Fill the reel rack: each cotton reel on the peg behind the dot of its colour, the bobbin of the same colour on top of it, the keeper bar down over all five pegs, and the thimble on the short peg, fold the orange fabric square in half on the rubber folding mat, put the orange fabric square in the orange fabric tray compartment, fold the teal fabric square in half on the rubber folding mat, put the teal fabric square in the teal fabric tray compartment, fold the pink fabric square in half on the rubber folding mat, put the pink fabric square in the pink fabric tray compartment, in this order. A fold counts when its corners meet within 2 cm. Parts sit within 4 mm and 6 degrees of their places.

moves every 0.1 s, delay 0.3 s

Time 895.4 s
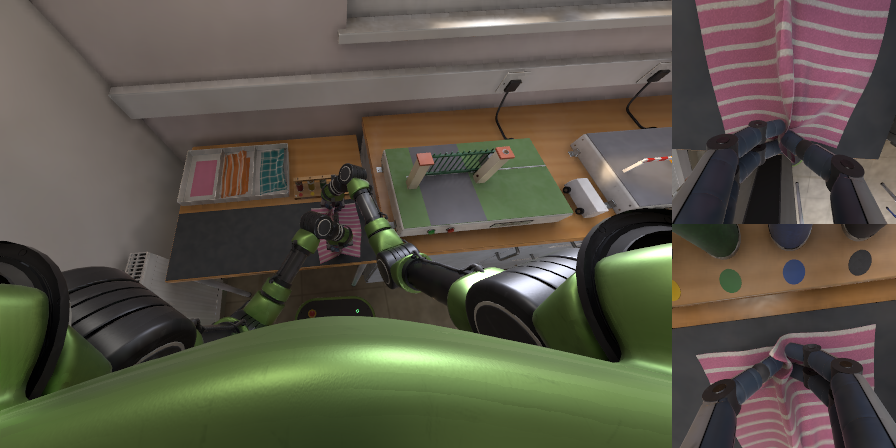C567 R496719364500600500600499506000t500491645i512509646m488508646e542651284 L502711317500600500600500506000t500505643i512493645m488493645e442658241 E497566

Rt500505500i500495500m500494500
Rt500501499i500494499
Rt500505498i500495498m500495498
Rt500511495i500491496m500491496
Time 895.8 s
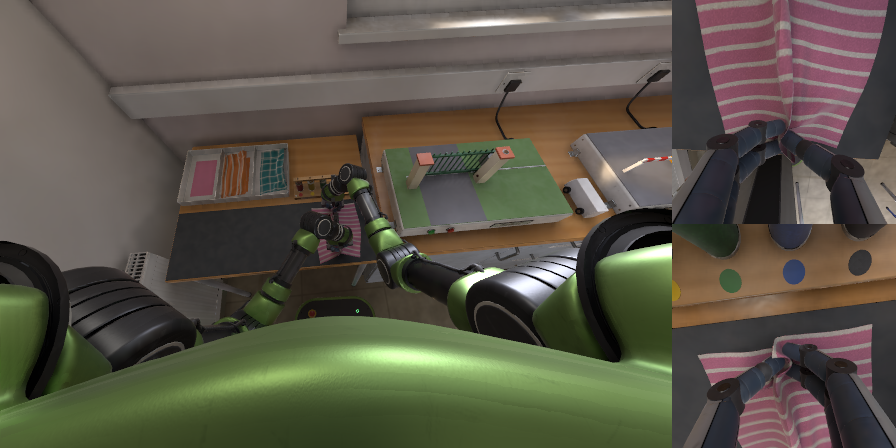C567 R496719364500600500600499506000t500492646i512506647m488506648e542651284 L502711317500600500600500506000t500505643i512493645m488493645e442658241 E497566

Rt500517493i500489495m500488494
Rt500517492i500488494m500487494
hold
hold
hold
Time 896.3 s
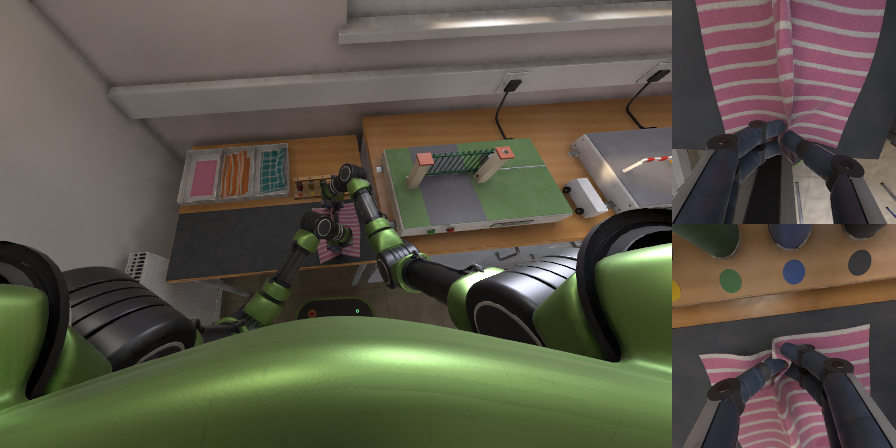C567 R496719364500600500600499506000t500492647i512505647m488505648e541651284 L502711317500600500600500506000t500505643i512493645m488493645e442658241 E497566

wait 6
R500499499 L500499499
R500495499 L500496499
R501489499 L500492499
R501481499 L500485499
R501474499 L500480499
R500470498 L500476499
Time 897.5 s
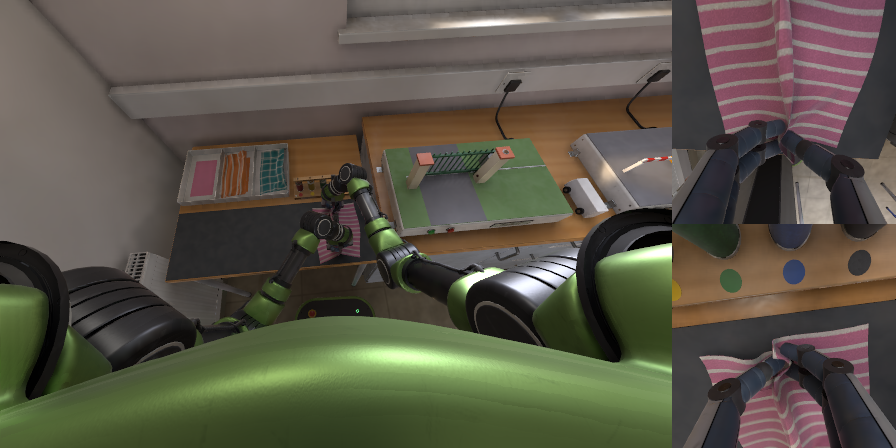C567 R496718364501600500600499506000t500493646i512505647m488505648e542651283 L502711317500600500600500506000t500505643i512493645m488493645e442658241 E497566

R501469498 L500476499
R501469498 L500475499
R501469498 L500475499
R501468498 L500475499
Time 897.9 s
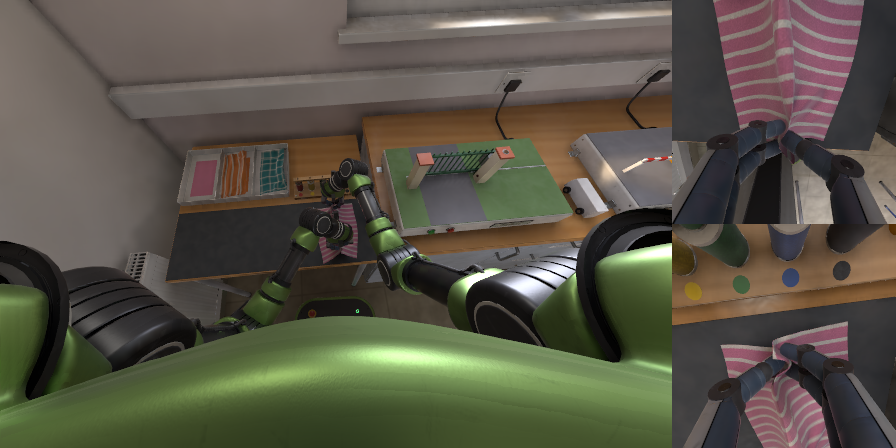C567 R497710364500600501600500506000t500493646i512505647m488505648e542651283 L502705317500600500600500506000t500505643i512493645m488493645e442658241 E497566

R501468498 L500476499
R501468499 L500476498
R501469499 L500476499
R501474500 L500480499
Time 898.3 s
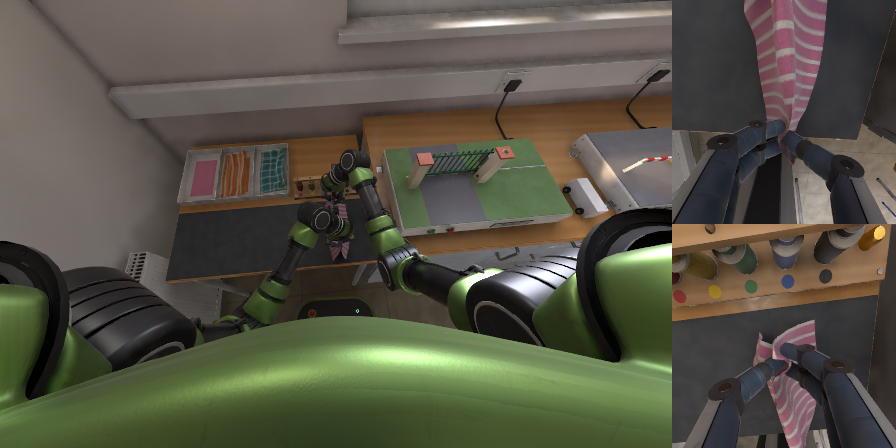C567 R497698363500600501600500506000t500493646i512505647m488505648e542651283 L502695317500600500600500506000t500505642i512493645m488493645e443658243 E497566

R501481500 L500485499
R501489499
R500495499
L500499499
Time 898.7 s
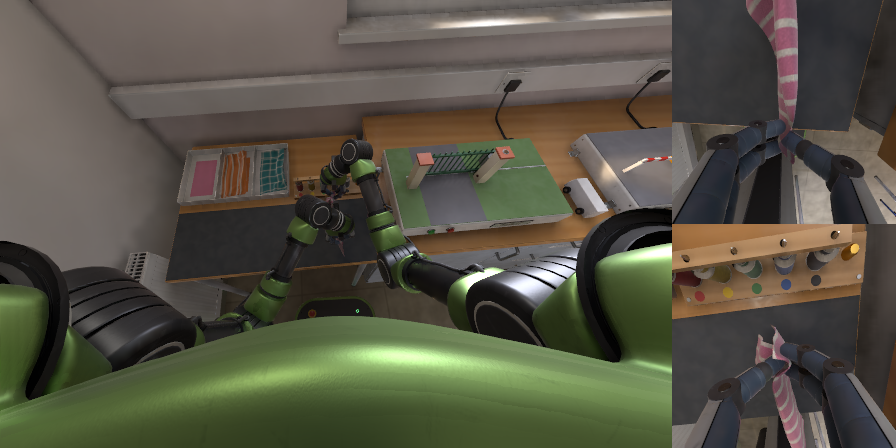C567 R497688363500600501600500506000t500493646i512505647m488505648e542651284 L502687317500600500600500506000t500505642i512493645m488493645e444658245 E497566

hold
hold
hold
hold
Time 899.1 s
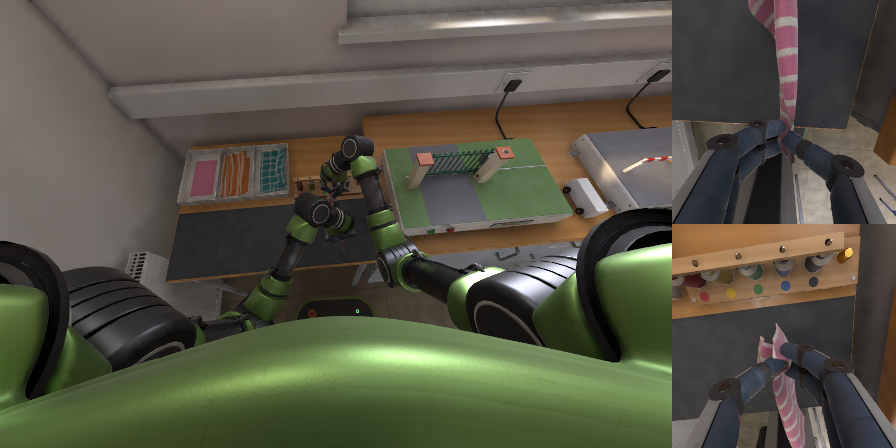C567 R497686363500600500600500506000t500493646i512505647m488505648e541651284 L502686317500600500600500506000t500505642i512493645m488493645e444658245 E497566

hold
hold
hold
hold
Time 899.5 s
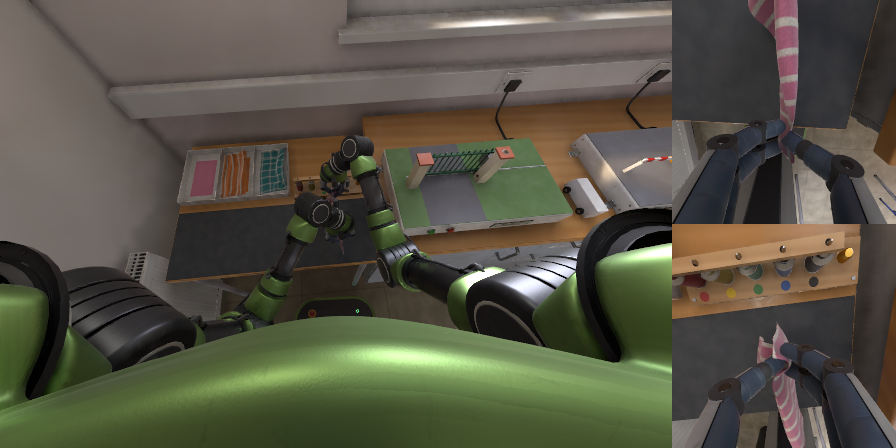C567 R497686363500600500600499506000t500493646i512505647m488505648e541651285 L502686317500600500600500506000t500505642i512493645m488493645e444658245 E497566

hold
hold
hold
hold
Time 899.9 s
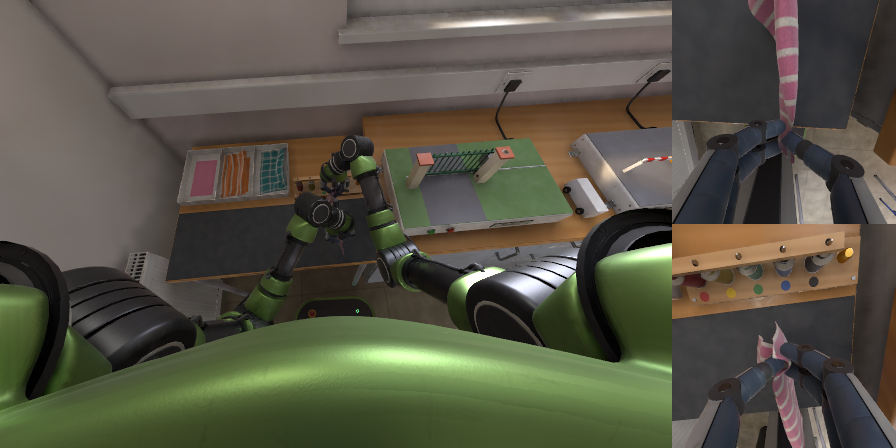C567 R497686363500600500600499506000t500493646i512505647m488505648e541651285 L502686317500600500600500506000t500505642i512493645m488493645e444658245 E497566

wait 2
R497499499500501500500 L496500499
R492500498 L492500498
R486500497500503500500 L486500498
R481500497500505500500 L481500497
R477500497500507500500 L477500497
R473500497501509500500 L474501496
R472501496501510500500 L472501496
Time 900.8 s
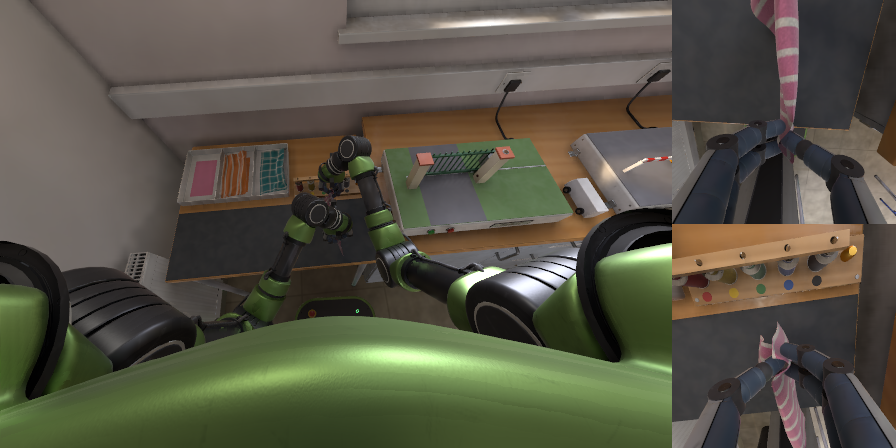C567 R494686363501600500600499504000t500493646i512505647m488505648e540650284 L499686317500600500600500507000t500505642i512493645m488493645e443658243 E497566

R471501496500511500500 L471501496
R471500496500512501500 L471501497
R471499497500512501500 L472501497
R471499497501512501500 L472500497
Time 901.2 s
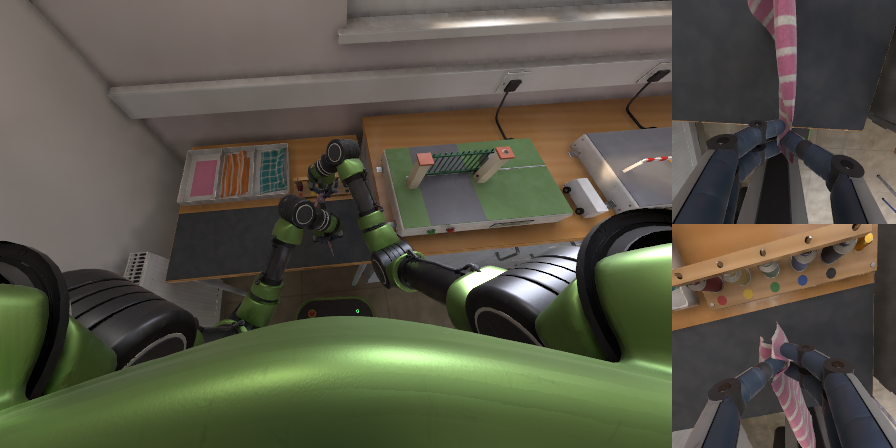C567 R486687362501600500600499494000t500493646i512505647m488505648e538650284 L491686316500600500600500506000t500505642i512493645m488493645e441658239 E497566

R471500497501513500500 L472501496
R472501496500513500500 L472501496
R472501496500512500500 L472501497
R472501496500511500500 L472501497
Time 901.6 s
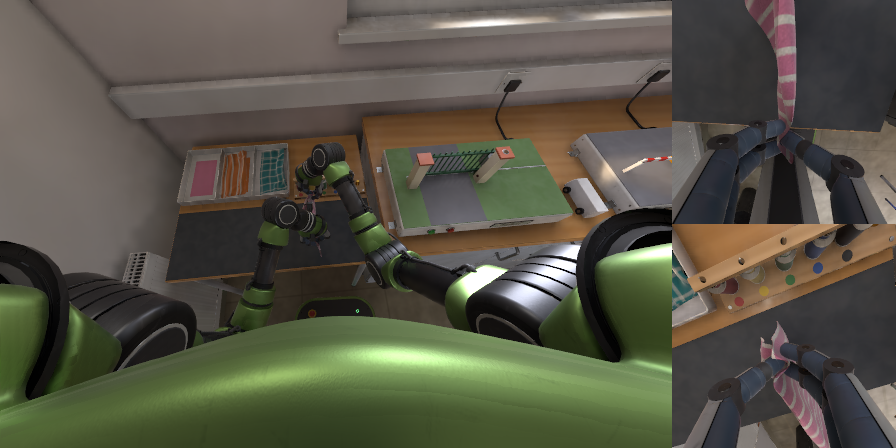C567 R476687362500600500598500480000t500493646i512505647m488505648e534649284 L481687315501600500600499506000t500505642i512493645m488493645e441658235 E497566

R473501497501510500500 L472500497
R475500497501509500500 L474500498
R478500497501507501500 L477500498
R483500498500505501500 L483500498
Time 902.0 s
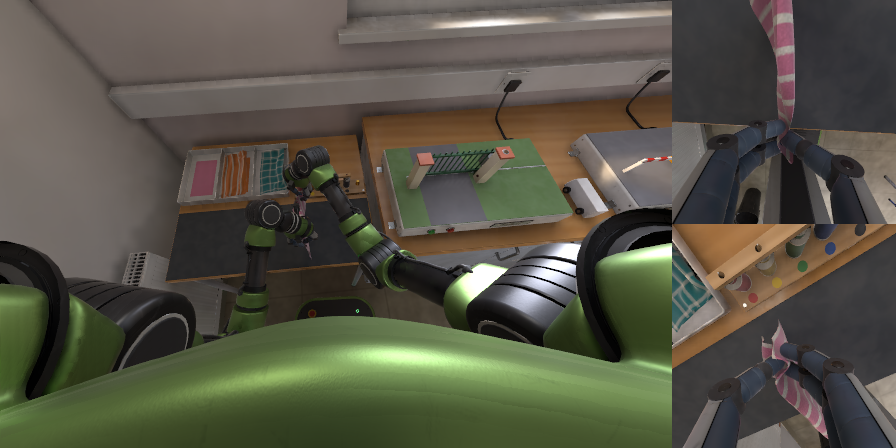C567 R464687361501600500593499464000t500493646i512504647m488505648e528647285 L469687314501600500600499506000t500505642i512493645m488493645e442657231 E497566

R488500498 L488500498
R493500498 L493500498
hold
R500499499
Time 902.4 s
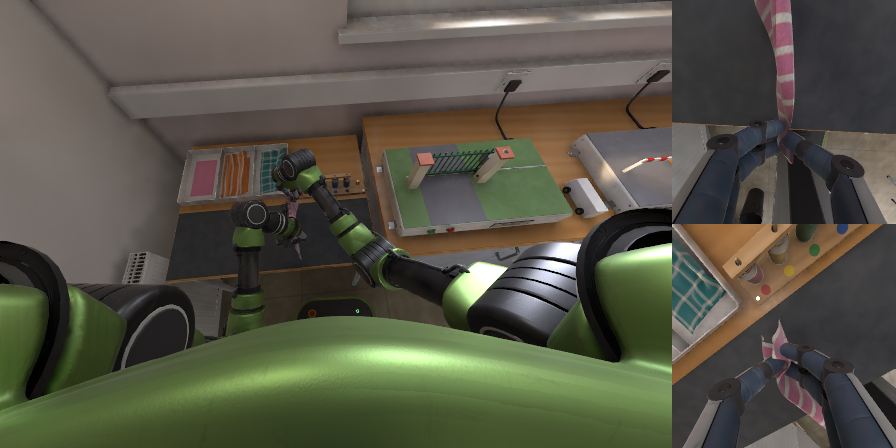C567 R457688360501600500590499456000t500493646i512504647m488505648e525646286 L461688314501600500600499507000t500505642i512493645m488493645e444657230 E497566

hold
hold
R501499499
hold
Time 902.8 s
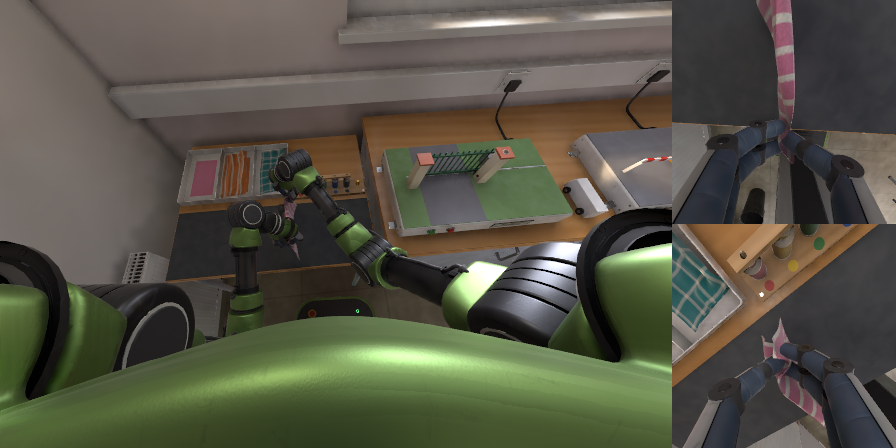C567 R455688360500600500590499456000t500493646i512504647m488505648e524646286 L460688314500600500600500506000t500505642i512493645m488493645e444657230 E497566

R502499499 L502499500
hold
hold
hold
hold
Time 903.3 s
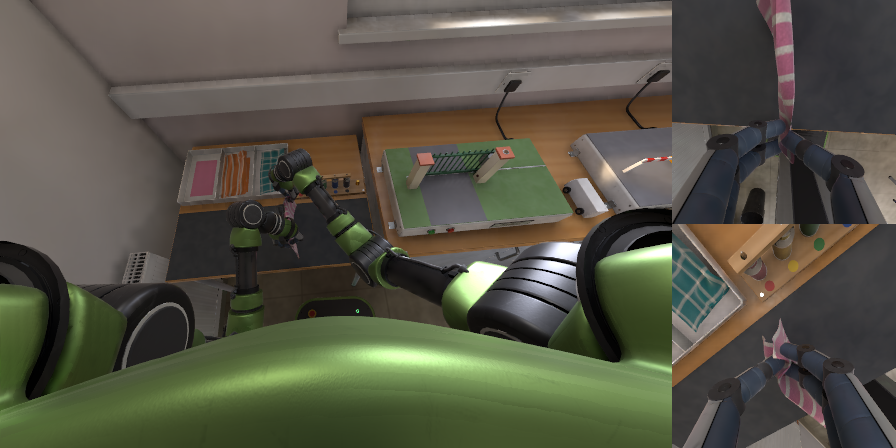C567 R455688360500600500590500456000t500493646i512504647m488505648e524646286 L460688314500600500600500506000t500505642i512493645m488493645e444657230 E497566

hold
hold
hold
hold
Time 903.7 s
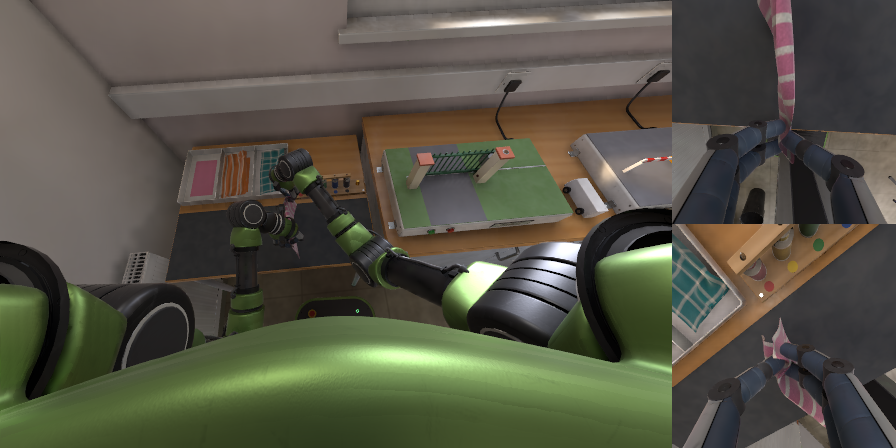C567 R455688360500600500590500456000t500493646i512504647m488505648e524646286 L460688314500600500600500506000t500505642i512493645m488493645e444657230 E497566

hold
R502501499 L502501499
R504502500 L504503499
R506504500 L506505499
R508506500 L507506500
R510508501 L509508500
R512509501 L511509500
R514509502 L514510500
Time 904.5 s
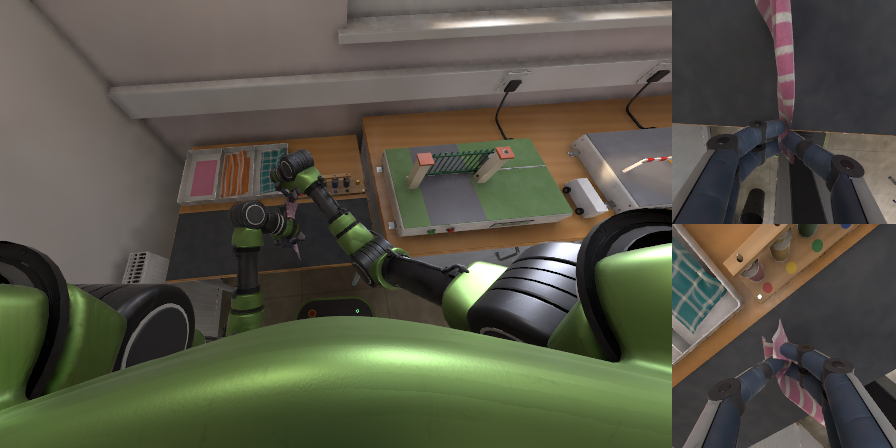C567 R457689360500600500590500456000t500493646i512504647m488505648e525646285 L461689314500600500600500507000t500505642i512493645m488493645e443657230 E497566

R516510501 L516511501
R517509501 L518511501
R519509501 L519509501
R520508501 L520508501
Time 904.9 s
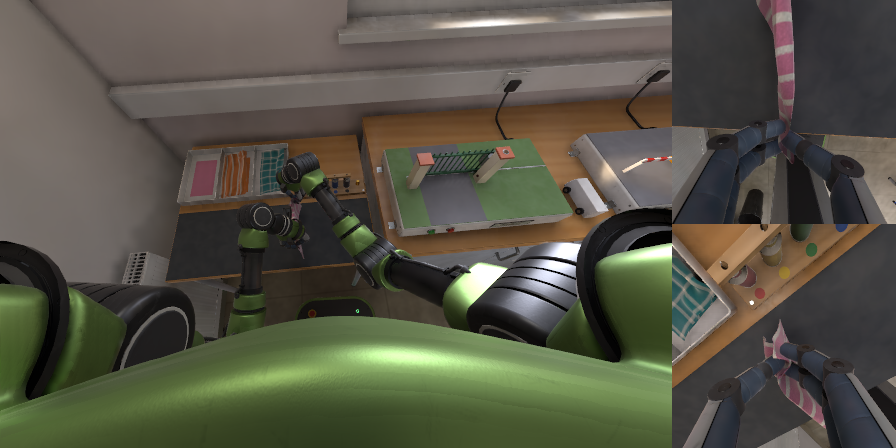C567 R461692361500600500590500456000t500493646i512504647m488505648e527647284 L465693314500600500600500506000t500505642i512493645m488493645e443657229 E497566

R520507501 L519507500
R519507500 L519507500
R519508500 L519508500
R519509500500499499500 L519509501
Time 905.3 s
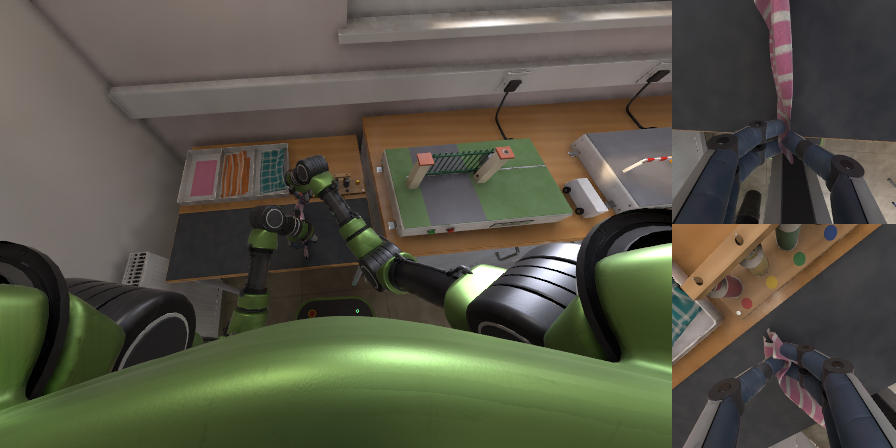C567 R467696362500600500590500456000t500493646i512504647m488505648e531649283 L472696315500600500600500506000t500505642i512493645m488493645e441657230 E497566

R519510500500498499500 L519510501
R518510500500496500500 L518510501
R517511500500496500500 L517511501
R517512501500496500500 L517512500
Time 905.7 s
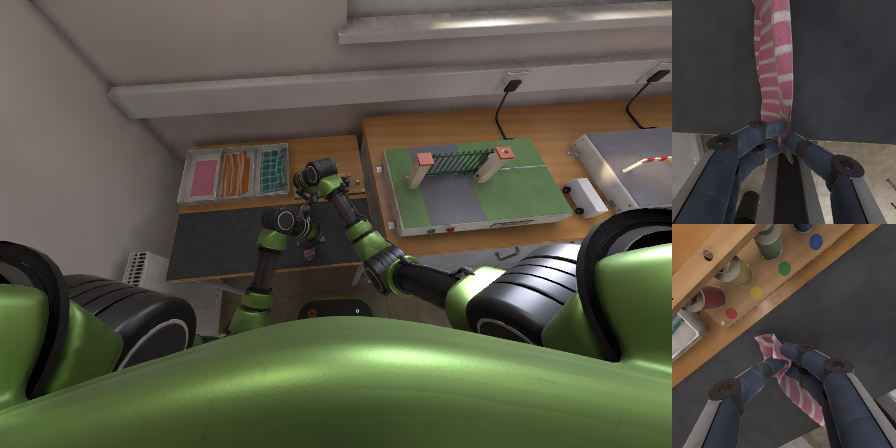C567 R475700362501600500590499457000t500493646i512504647m488505648e535651281 L479700316500600500600500507000t500505642i512493645m488493645e440658232 E497566

R516513501500495500500 L517513500
R516513501500495500500 L516513500
R515513500501495500500 L515513500
R515513500501495500500 L515514500
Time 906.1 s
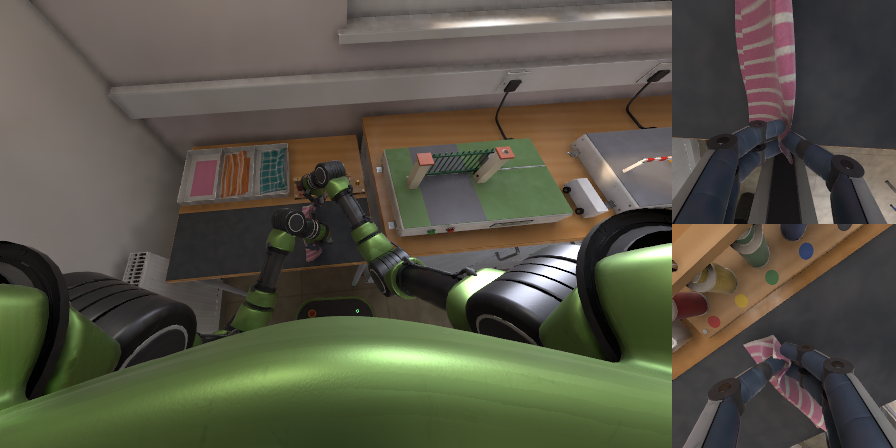C567 R480704362501600500592499462000t500493646i512504647m488505648e537652280 L485704316500600500600500507000t500505642i512493645m488493645e440658234 E497566

R514514500500495500500 L514514500
R514514501500495500500 L514514501
R513515501500495500500 L513514501
R513514500500496500500 L512514500
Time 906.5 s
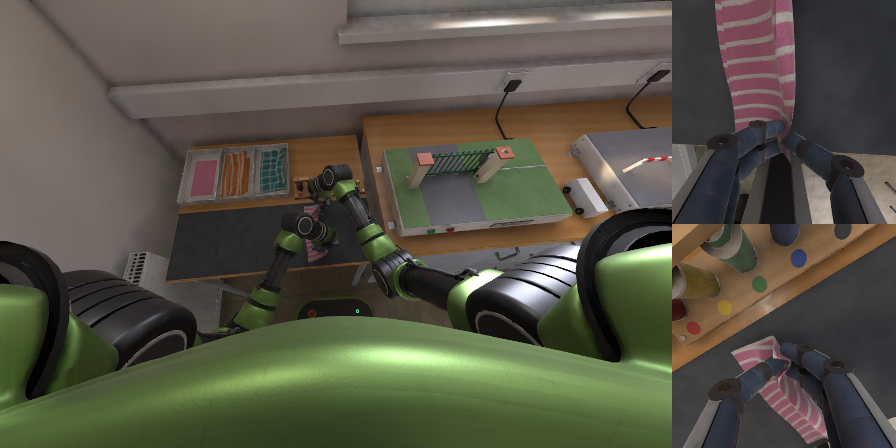C567 R485708363501600500594499467000t500493646i512504647m488505648e539652279 L490709316500600500600500507000t500505642i512493645m488493645e440658235 E497566

R511513500500497500500 L511513500
R509510499500498500500 L509511499
R508509499500498500500 L508509500
R506506499 L506507500
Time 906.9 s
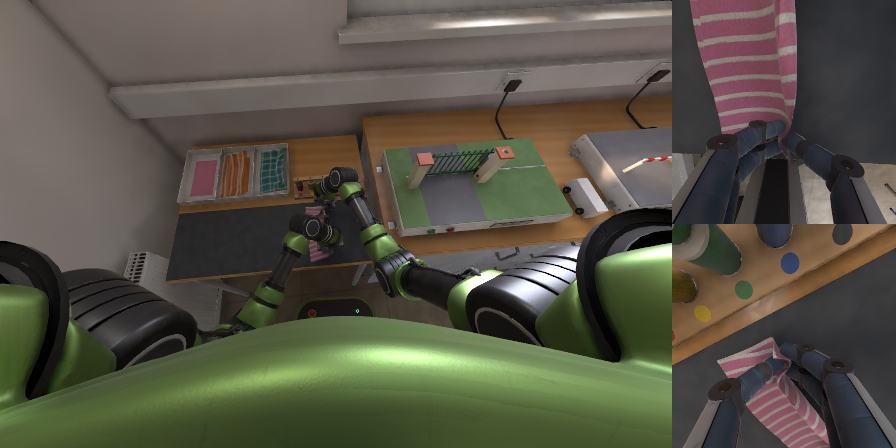C567 R490714363501600500596499472000t500493646i512504647m488505648e540652279 L494714317500600500600500506000t500505642i512493645m488493645e440658237 E497566

R505505499 L505505500
hold
hold
hold
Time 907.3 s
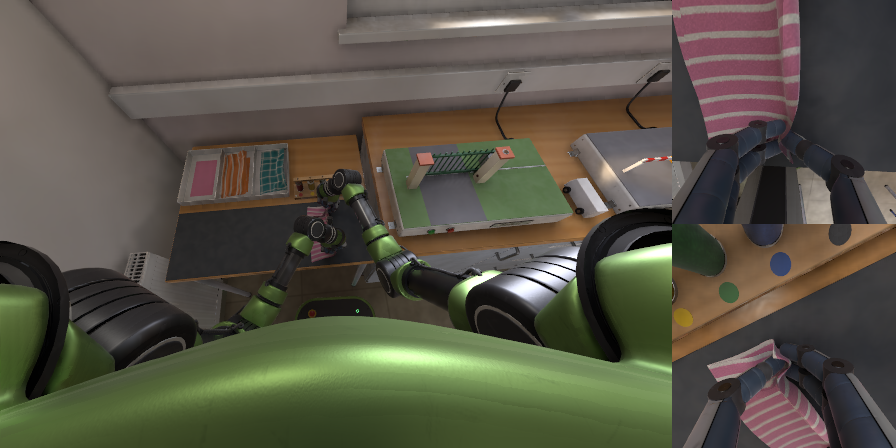C567 R492717363501600500597499475000t500493646i512504647m488505648e541653279 L497718317500600500600500506000t500505642i512493645m488493645e441658239 E497566

hold
hold
hold
R499500499 L499500499
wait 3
R500498499 L500499499i500506498
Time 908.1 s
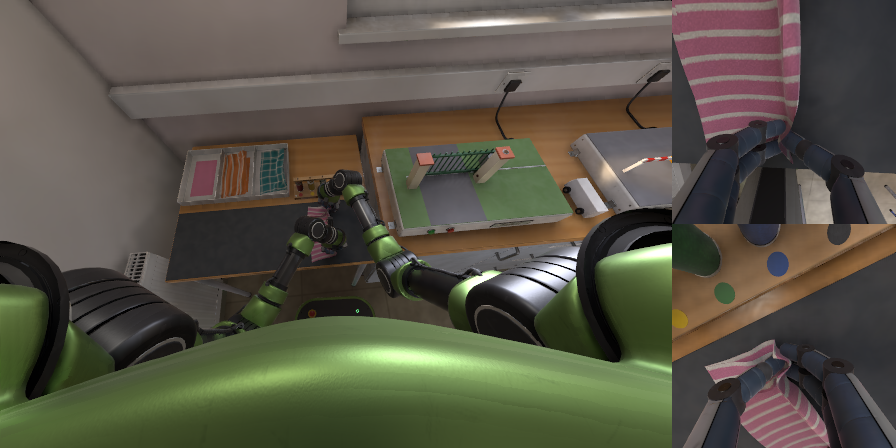C567 R493718363501600500597499475000t500493646i512504647m488505648e541653279 L497718317500600500600500506000t500505642i512493645m488493645e441658239 E497566

Rt500512494i500492496m500491495 L500498499t500498499i500503499m500503499
R501497499t500499498i500504499m500503498 Lt500507502i500495501m500495501
R502497499t500499499i500503499m500502498 L501497499t500510503i500493502m500493502
R502496500t500489500i500512500m500511499 L502496499t500518503i500484502m500484502
R501494500500499500500t500494500i500507500m500506500 L502494499t500507502i500494501m500494501
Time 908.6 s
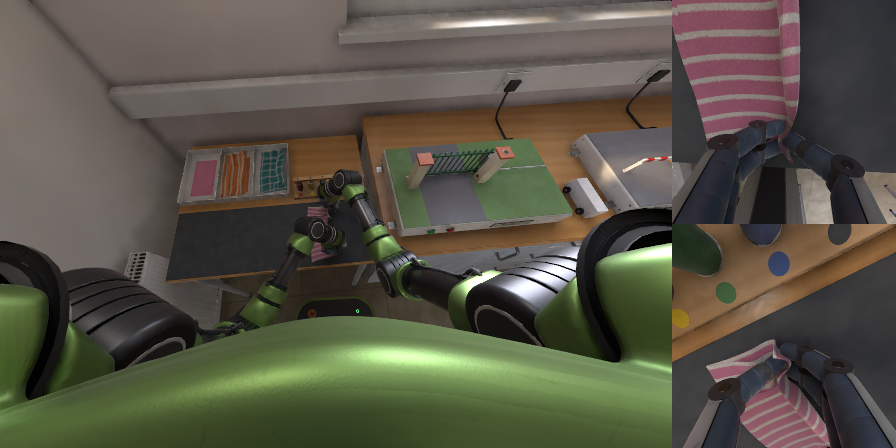C567 R492717363501600500597499475000t500493646i512505647m488506647e541653279 L497717317500600500600500506000t500507643i512493645m488493645e441658238 E497566

R501490500500497500500t500489500i500511500m500511500 L501491499t500510500i500490500m500490500
R501486499500494500500t500496500i500504500m500504500 L501487499t500503500i500497500m500497500
R502482499500491500500t500490500i500510500m500511500 L501483499t500510500i500490500m500490500
R502480499500489500500t500496500i500504500m500504500 L502480499t500503500i500497500m500497500
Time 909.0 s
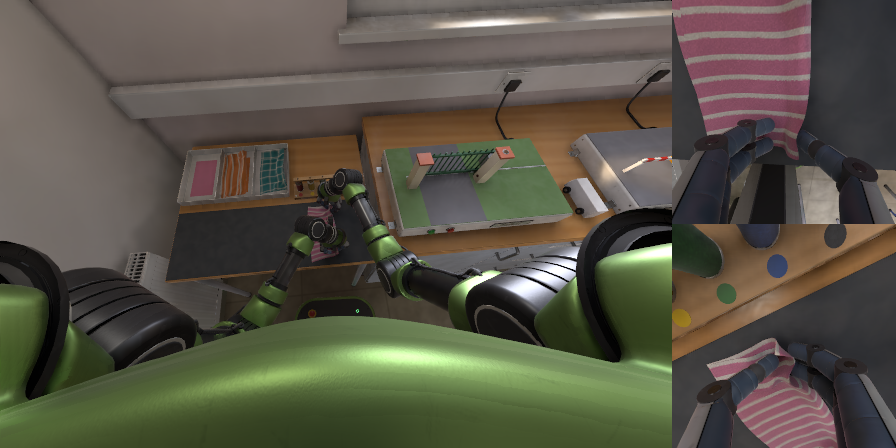C567 R493715363501600500597499476013t500484645i512515646m488514646e542653279 L497716317500600500600500507022t500520646i512481647m488481647e441658239 E497566

R501479500500488500500t500489500i500511500m500511500 L501479499t500507500i500492500m500492500
R501480499500488500500t500491500i500509500m500509500 L501479499
R500483499500489500500 L500483499
R500487499500492500500 L500487499
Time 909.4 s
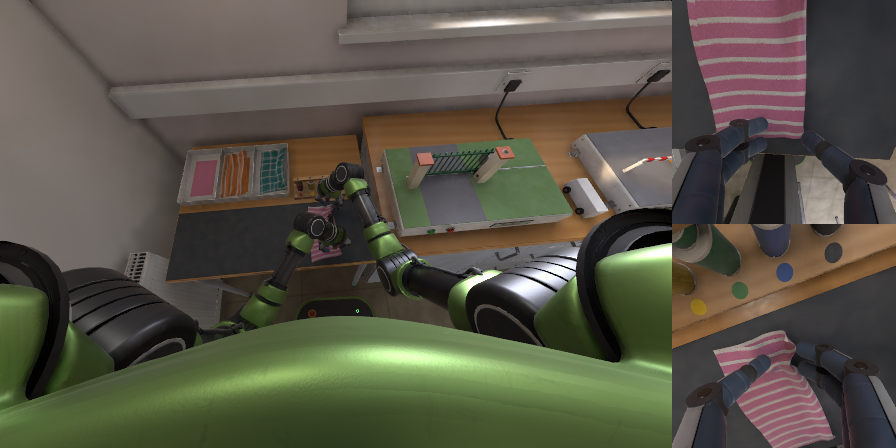C567 R493709363501600500599499488030t500476645i512523646m488523646e542652280 L498709317500600500600500506036t500528646i512474647m488474647e441658239 E497566

R500492500 L500492499
R500496499500498500500
hold
R500499499
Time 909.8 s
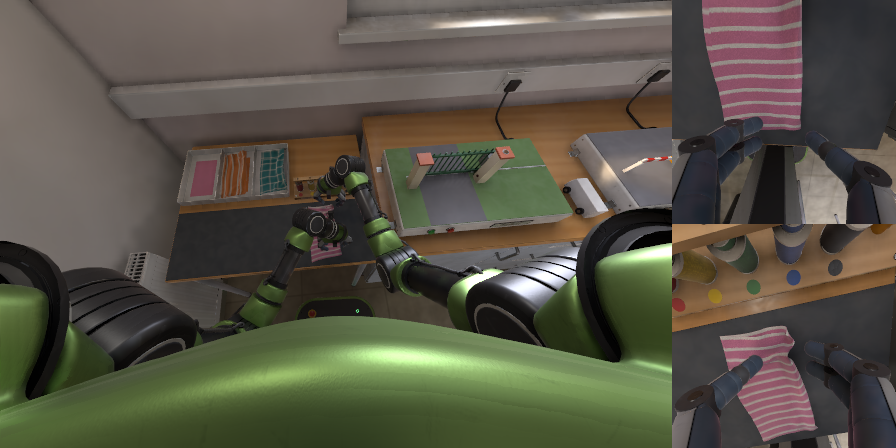C567 R493704363501600501600499499045t500469645i512530646m488530646e541652282 L498704317500600500600500506044t500531646i512470647m488470647e441658239 E497566

hold
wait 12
R503504498500499501500t500501500 L504504500i500501500m500501500
R506509497500497501500 L508509501500499501500t500499500
R510515496499495502500t500504499i500497500m500497500 L512515502500498503500t500495499i500504499m500504499
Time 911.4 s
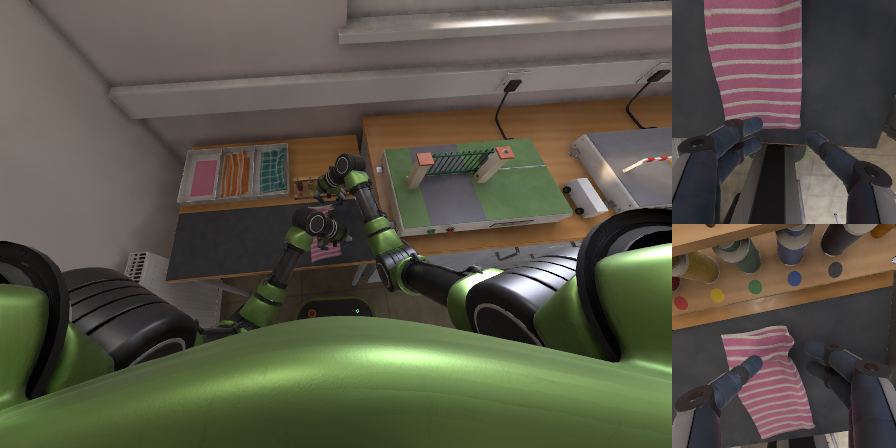C567 R493704363501600501600499499045t500469645i512530646m488530646e541652282 L498704317500600500600500506045t500531646i512469647m488469647e441658239 E497566

R512518496499493503500t500502500i500498500m500498500 L513519502500497504500t500499500i500501500m500501500
R512521497499493504500t500505499i500497499m500497499 L513521502500497503500t500499500i500501500m500501500
R510521498500493504500t500499500i500500501m500499500 L511522501500497503500t500501500
R507519499i500500501 L508520500
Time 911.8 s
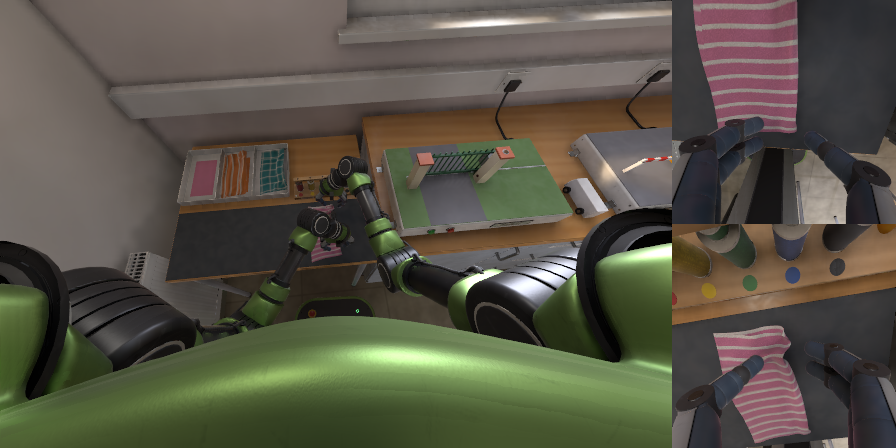C567 R496707363499600500600501503042t500471645i512529646m488529646e542652282 L501708318498600500600502508040t500529645i512471647m488472647e442658241 E497566

R505516499t500498501 L505516500
R503510499 L503510499
hold
R500501499
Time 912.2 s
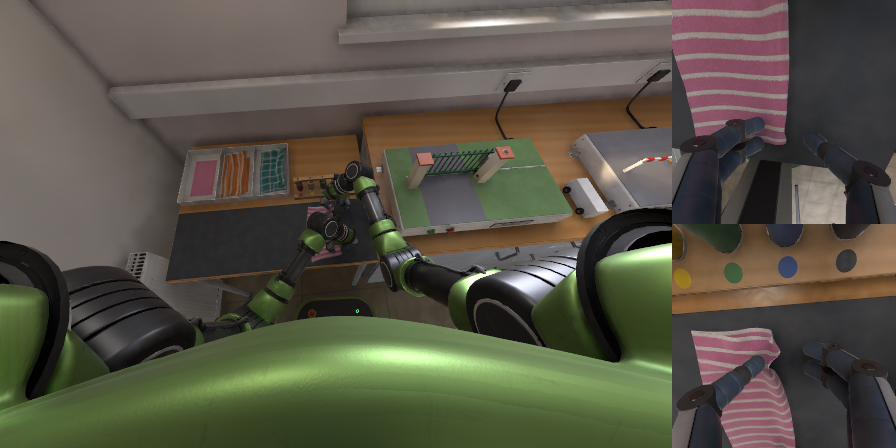C567 R499716362495600499599505511041t500471645i512528647m488528646e544652282 L504716318494600499599506511041t500529645i512472647m488472647e443658244 E497566

hold
hold
hold
R500501499 L500501499
R500503499 L500503499
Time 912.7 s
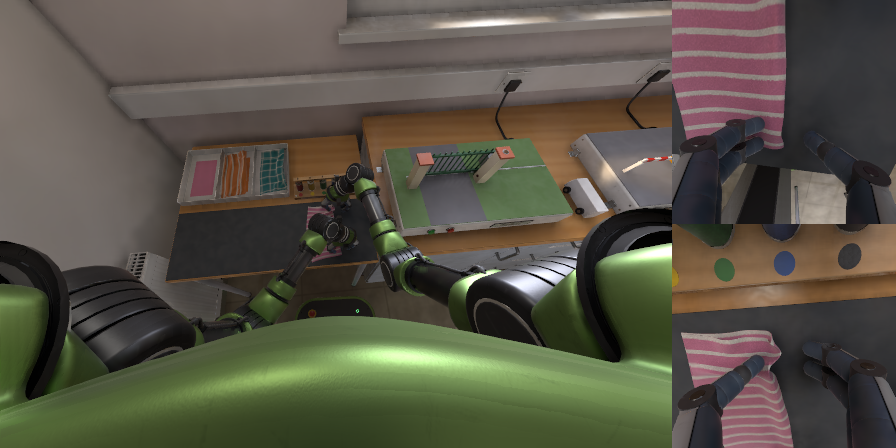C567 R499717362495600499599505511041t500471646i512528647m488528646e544652282 L505717318495600500599505511041t500529645i512472647m488472647e443658244 E497566

R500504499 L500504499
hold
R500501499 L500501499
R500501499 L500501499
R500501499
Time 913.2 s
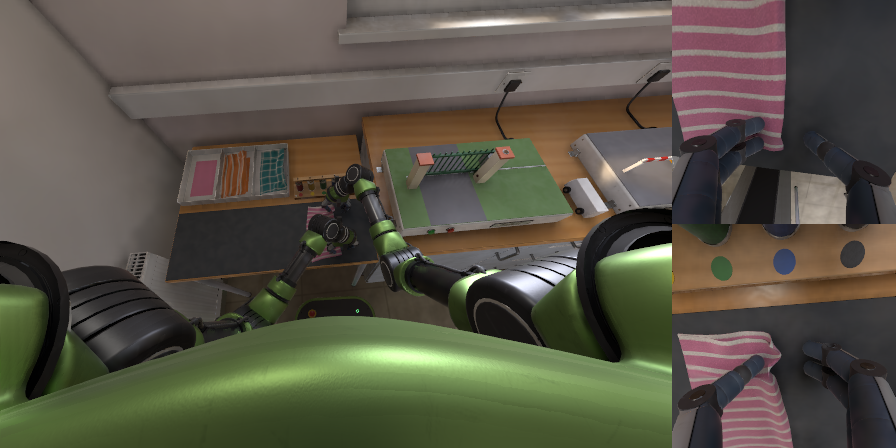C567 R499718362495600499599505511041t500471646i512528647m488528646e544652282 L505719318495600500599505511041t500529645i512472647m488472647e443658244 E497566

R500501499 L500501499
R500501499
Ri500500499
hold
hold
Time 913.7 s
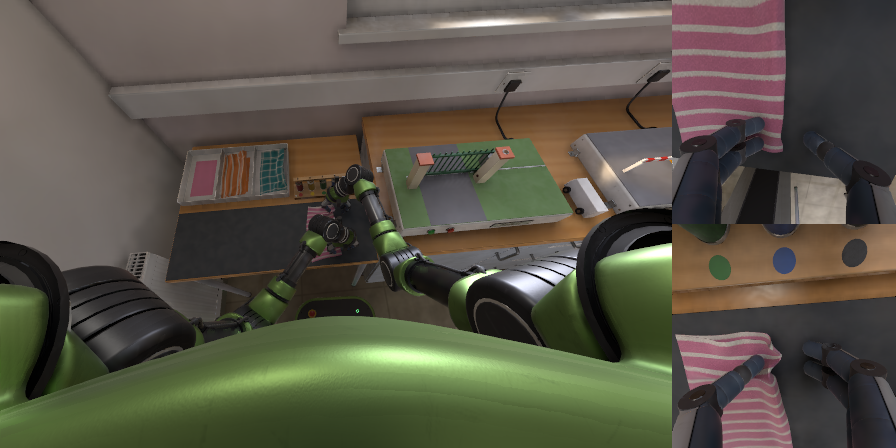C567 R499719362495600499599505511041t500471646i512528647m488528646e544652282 L505719318495600500599505511040t500529645i512472647m488472647e443658244 E497566

hold
Rm500501500 L499501499500500500500
R499500499500500497500 L499500499500500498500
R499500499500500495500m500501501 L499500499500500497500t500501501
R499500499501500495500 L499500499500500497500
Lt500500501
hold
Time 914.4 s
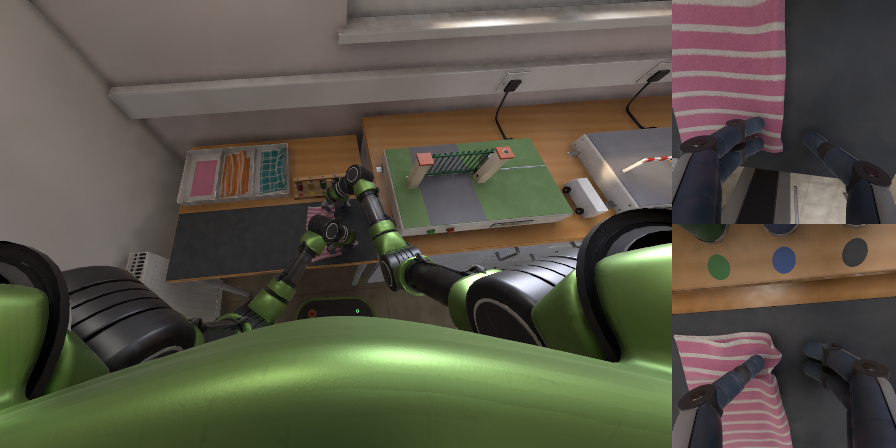C567 R499719362497600499599503511041t500471646i512528646m488528646e543652282 L505719318496600500599504511041t500529645i512472647m488472647e443658243 E497566

R500500499500500500500m500499500
L500501500
R500501499
Lt500500499
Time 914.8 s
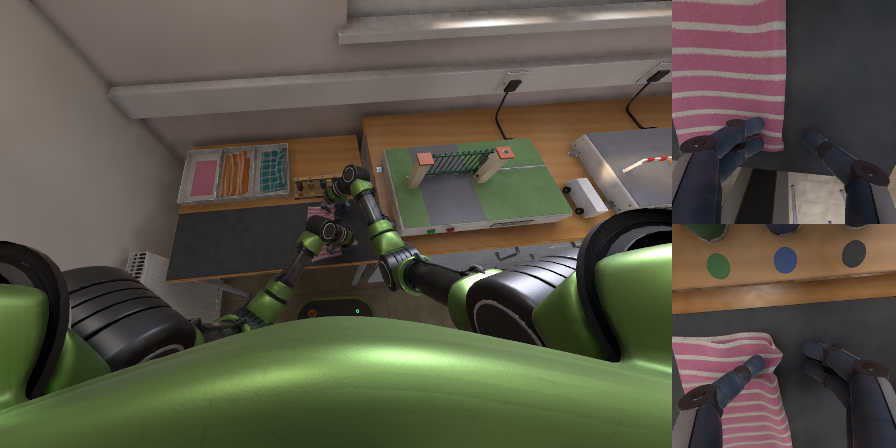C567 R499719362500600500599500511041t500471646i512528646m488529647e543652282 L505719318499600500599502511040t500529646i512472647m488472647e443658243 E497566

Rt500499500
hold
R500500499 L500500499
Rt500499500
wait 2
Rm500500499 L500500499501500499500
R500500499500500499500
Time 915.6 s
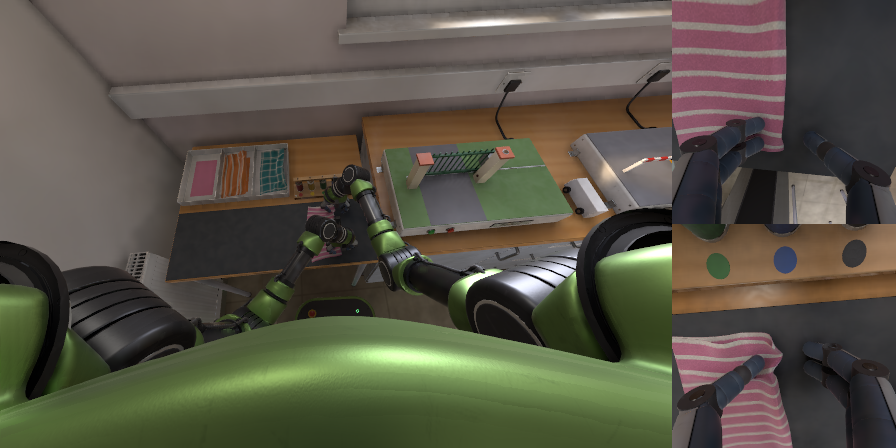C567 R499719362500600500599500511041t500471645i512528646m488528647e543652282 L504719318498600499599502511040t500529645i512472647m488472647e443658243 E497566

R499500499 L498500499501500498500
R496500499 L496500499
R494500499500500499500 L494501499500500499500m500499500
R493501498 L493501499
R492501498 L492501498
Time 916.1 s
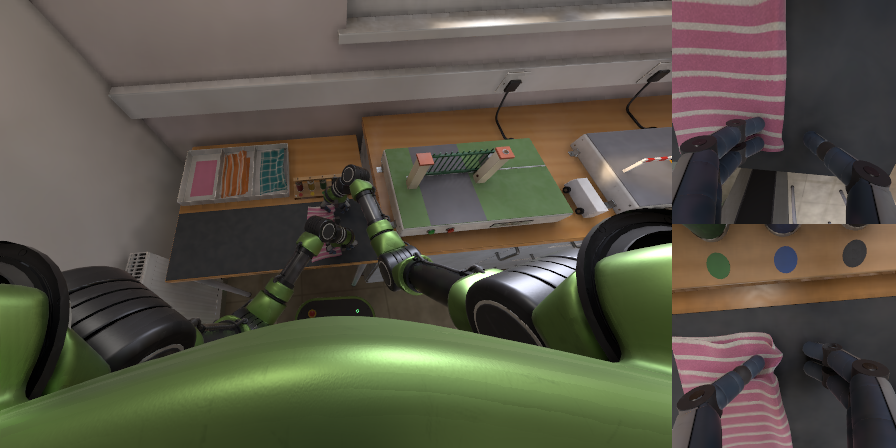C567 R499719362501600500599499511040t500471645i512528646m488528646e542652283 L504719318500600500599500511040t500529645i512472647m488473647e442658242 E497566

R492500498t500498501 L492501498
R492500498t500497501 L492501498m500497500
R492500499 L492501499i500498500
R492501499t500497501 L492500499
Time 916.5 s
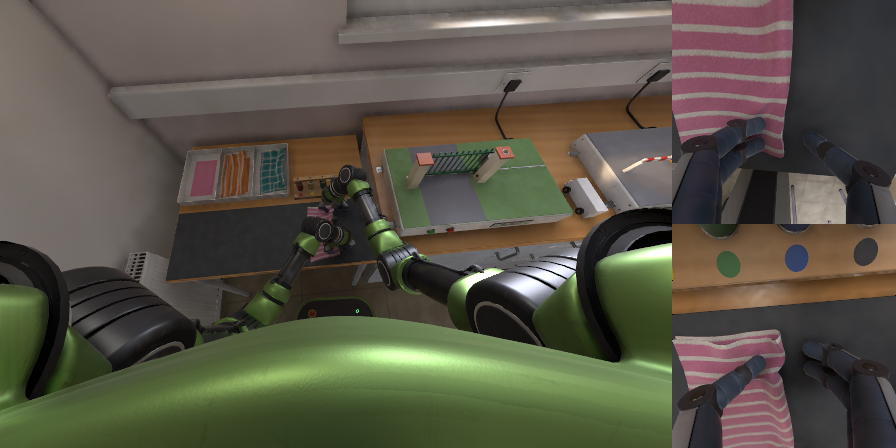C567 R496719362501600500599499511039t500472645i512528646m488528646e542651283 L502719318500600500599500511039t500529645i512473646m488473646e442658241 E497566

R492501499t500496501 L492500499m500497501
R492500498 L492501498i500497501
R492500498 L492501498
R493500498 L492501498m500498501
